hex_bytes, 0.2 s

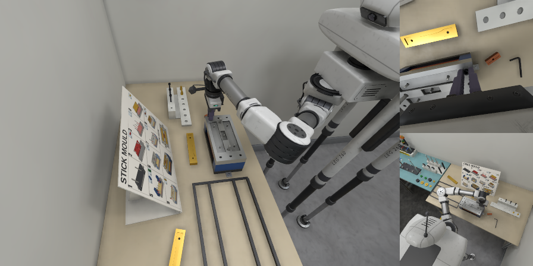R 79 593 643, 0 100 0, -17 0 99, 12. Base. Camera 1564, 4 74 67, 100 -5 0

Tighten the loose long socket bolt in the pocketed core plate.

7FF8008007FF812D84FFF800800800
